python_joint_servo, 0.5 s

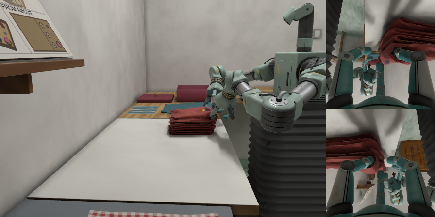R joints 63 51 -60 131 106 -73 -44, 409 -72 89, 14 69 -71, -77 53 36, 36, tips 0 -26 146, 22 13 147, -23 13 147. L joints 65 48 -63 133 101 -73 -37, 403 47 90, 16 -69 -71, 77 53 -35, 49, tips 0 33 146, 28 -16 147, -28 -16 147. Torso joints 237. Base. Camera 591 1302 368, 5 -98 -20, -100 -5 -2
right.servo_j([1.097, 0.887, -1.047, 2.281, 1.845, -1.278, -0.763])
right.gripper.move(0.036)
right.move_thumb(0.000, -0.026, 0.146)
right.move_index(0.022, 0.013, 0.147)
right.move_middle(-0.023, 0.013, 0.147)
left.servo_j([1.139, 0.831, -1.105, 2.317, 1.756, -1.272, -0.644])
left.gripper.move(0.049)
left.move_thumb(0.000, 0.033, 0.146)
left.move_index(0.028, -0.016, 0.147)
left.move_middle(-0.028, -0.016, 0.147)
torso.move(0.237)
base.move(0.000, 0.000, 0.000)

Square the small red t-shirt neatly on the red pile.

right.servo_j([1.087, 0.947, -1.022, 2.253, 1.916, -1.269, -0.859])
right.gripper.move(0.037)
left.servo_j([1.136, 0.830, -1.105, 2.313, 1.758, -1.270, -0.647])
left.gripper.move(0.051)
left.move_thumb(0.000, 0.036, 0.147)
